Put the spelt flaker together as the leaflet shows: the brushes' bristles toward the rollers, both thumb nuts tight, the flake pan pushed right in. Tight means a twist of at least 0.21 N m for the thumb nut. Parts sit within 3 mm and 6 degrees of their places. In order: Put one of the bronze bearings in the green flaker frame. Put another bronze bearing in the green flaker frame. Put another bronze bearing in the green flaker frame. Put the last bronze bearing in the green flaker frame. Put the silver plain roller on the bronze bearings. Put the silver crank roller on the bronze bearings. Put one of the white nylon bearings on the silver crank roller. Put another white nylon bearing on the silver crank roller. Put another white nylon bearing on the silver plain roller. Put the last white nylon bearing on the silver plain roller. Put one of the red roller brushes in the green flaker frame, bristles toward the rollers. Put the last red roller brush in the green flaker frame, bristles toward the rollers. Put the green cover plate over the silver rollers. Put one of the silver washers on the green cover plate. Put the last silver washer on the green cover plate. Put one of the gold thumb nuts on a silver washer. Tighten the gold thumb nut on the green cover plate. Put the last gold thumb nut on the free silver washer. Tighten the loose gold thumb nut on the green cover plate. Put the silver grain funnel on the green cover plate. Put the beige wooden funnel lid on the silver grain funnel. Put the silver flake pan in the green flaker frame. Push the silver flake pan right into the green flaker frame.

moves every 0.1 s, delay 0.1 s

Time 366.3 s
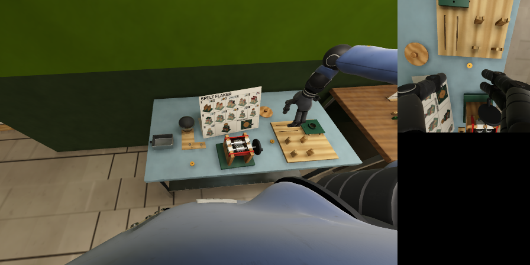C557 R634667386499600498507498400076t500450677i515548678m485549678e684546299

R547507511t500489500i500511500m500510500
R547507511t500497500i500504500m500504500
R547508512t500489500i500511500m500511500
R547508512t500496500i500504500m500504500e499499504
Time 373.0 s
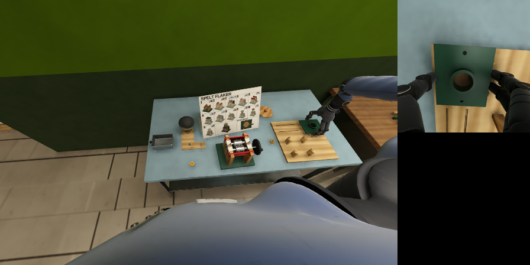C557 R703713403500600499507499400115t500429677i515566678m485566678e673559319

R499490498
R499490499
R499490499
R499491499
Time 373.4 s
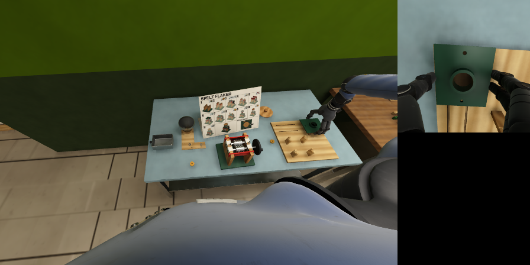C557 R703710404500600499507499400115t500429677i515566678m485566678e674558318

R499492498
R499494498
hold
hold
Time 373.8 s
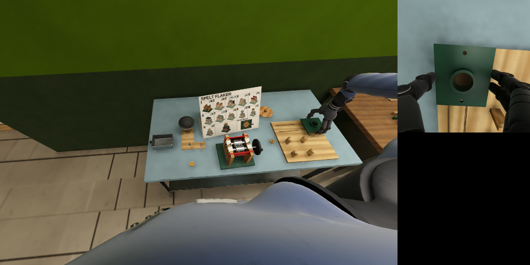C557 R703709403500600499507499400115t500429677i515566678m485566678e674557317

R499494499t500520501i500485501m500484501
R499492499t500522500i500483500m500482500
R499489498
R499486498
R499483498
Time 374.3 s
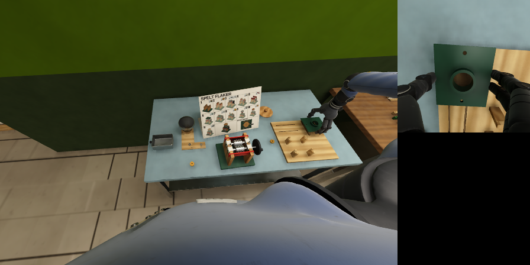C557 R703707403500600499507499400114t500430677i515566678m485566678e675556316

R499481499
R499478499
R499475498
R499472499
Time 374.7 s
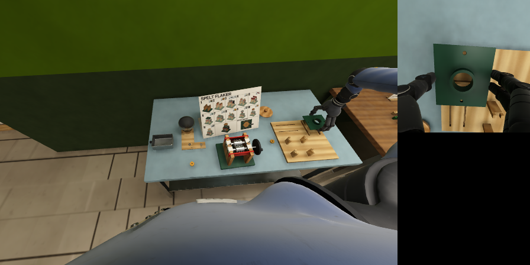C557 R703700403500600500507500400114t500429677i515566678m485566678e677554313

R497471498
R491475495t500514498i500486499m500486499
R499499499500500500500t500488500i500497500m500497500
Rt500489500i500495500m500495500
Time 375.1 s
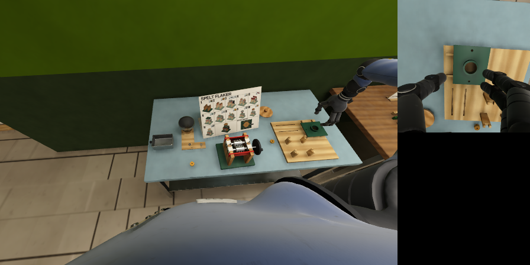C557 R702689403500600500507500400073t500452677i515548678m485548678e680550307

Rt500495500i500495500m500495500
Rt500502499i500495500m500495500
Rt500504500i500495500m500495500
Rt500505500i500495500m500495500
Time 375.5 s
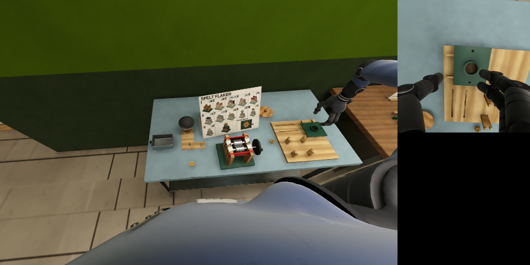C557 R703692404500600500507500400073t500446677i515542678m485541678e679551309

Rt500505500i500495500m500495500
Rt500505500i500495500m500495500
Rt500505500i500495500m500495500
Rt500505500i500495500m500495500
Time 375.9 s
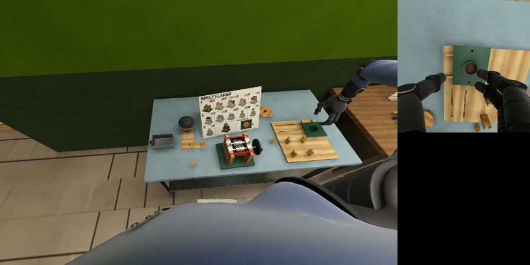C557 R703691404500600500507500400063t500451677i515537678m485536678e679551310

R499498498t500510500i500490500m500490500
R499500496t500512500i500488500m500488500
R500502495t500503500i500500499m500501500
R500505493t500504500i500506500m500507500
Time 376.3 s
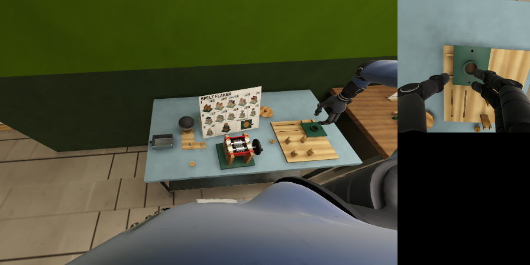C557 R703692403500600500507500400044t500460677i515527678m485526678e679551309

R500507492t500499500i500511500m500512500
R501509491t500492500i500516500m500517500
R501509491t500497500i500507500m500507500
R500510491499500500500t500490500i500512500m500512500
